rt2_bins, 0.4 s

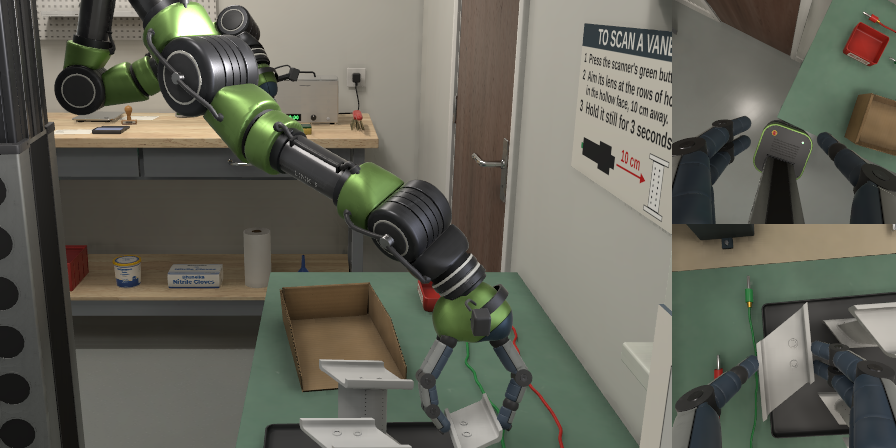R 568 -674 941, -2 -32 -95, -100 7 0, 54, tips 0 -35 146, 12 37 147, -12 36 147. L 375 148 1120, 23 6 -97, 26 -97 0, 72, tips 0 45 146, 12 -44 147, -12 -44 147. Base. Camera 326 -1427 1397, 11 95 -28, 99 -11 0

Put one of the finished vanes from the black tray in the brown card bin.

0 128 128 136 128 128 128 180 128 143 122 128 115 125 128 115 124 128 128 128 128 128 128 109 128 128 128 128 128 128 128 128 128 128 128 128
